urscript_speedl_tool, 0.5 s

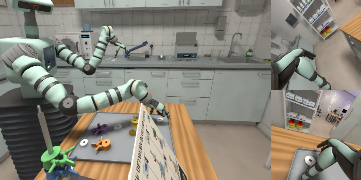R 121 413 683, 20 91 35, 85 2 -53, 60, tips 13 -10 103, 13 89 104, 5 36 62. L -101 196 1156, 0 100 0, -98 0 -19, 81, tips 13 10 103, 18 -89 104, 3 -90 105. Base. Camera 1305, 0 37 93, 100 1 0

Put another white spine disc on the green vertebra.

speedl(in_tool([-0.003, -0.002, 0.007, 0.00, 0.00, 0.00]), a=5) # right
rq_move(144) # right
set_thumb([0.000, 0.029, 0.001]) # right
set_index([0.000, -0.029, 0.002]) # right
set_middle([0.000, 0.000, 0.000]) # right
speedl(in_tool([0.000, 0.000, 0.000, 0.00, 0.00, 0.00]), a=5) # left
rq_move(0) # left
set_thumb([0.000, 0.000, 0.000]) # left
set_index([0.000, 0.000, 0.000]) # left
set_middle([0.000, 0.000, 0.000]) # left
set_base([0.000, 0.000, 0.000])
